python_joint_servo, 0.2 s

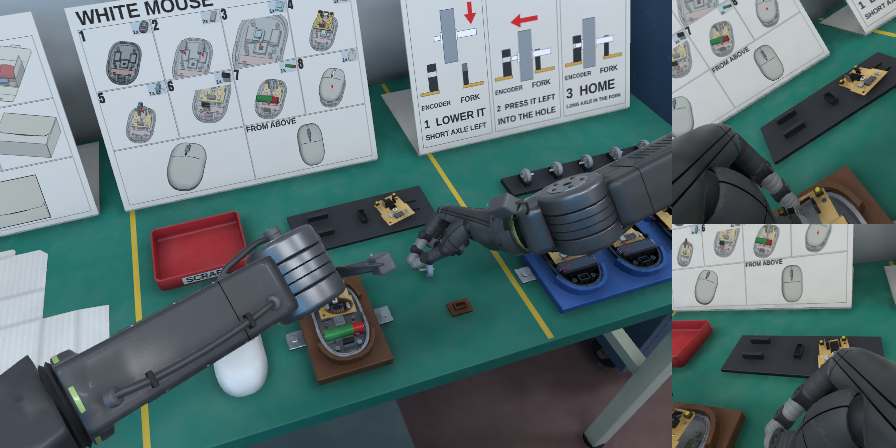R joints 93 51 -109 134 -150 49 -37, 451 -37 67, 6 75 -66, 96 -23 -17, 0, tips 12 36 104, 15 43 105, 5 38 53, -9 36 47, -18 35 43. L joints 93 49 -100 126 52 -60 82, 478 81 59, -3 -21 -98, -98 18 -1, 0, tips 13 -30 104, 14 -46 106, 6 -38 53, -9 -36 47, -18 -35 43. Torso joints 602. Camera 123 236 596, 60 -30 -74, -47 -88 -3
right.servo_j([1.616, 0.894, -1.899, 2.346, -2.623, 0.863, -0.652])
right.gripper.move(0.000)
right.move_thumb(0.012, 0.036, 0.104)
right.move_index(0.015, 0.043, 0.105)
right.move_middle(0.005, 0.038, 0.053)
right.move_ring(-0.009, 0.036, 0.047)
right.move_little(-0.018, 0.035, 0.043)
left.servo_j([1.626, 0.850, -1.752, 2.195, 0.909, -1.053, 1.439])
left.gripper.move(0.000)
left.move_thumb(0.013, -0.030, 0.104)
left.move_index(0.014, -0.046, 0.106)
left.move_middle(0.006, -0.038, 0.053)
left.move_ring(-0.009, -0.036, 0.047)
left.move_little(-0.018, -0.035, 0.043)
torso.move(0.602)

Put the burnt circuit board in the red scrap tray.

right.move_thumb(0.014, 0.048, 0.100)
right.move_index(0.016, 0.032, 0.101)
right.move_middle(0.005, 0.037, 0.053)
right.move_little(-0.017, 0.034, 0.043)
left.servo_j([1.640, 0.874, -1.746, 2.123, 0.972, -1.005, 1.342])
left.move_thumb(0.013, -0.039, 0.101)
left.move_index(0.015, -0.037, 0.102)
left.move_middle(0.006, -0.038, 0.052)
left.move_ring(-0.009, -0.035, 0.047)
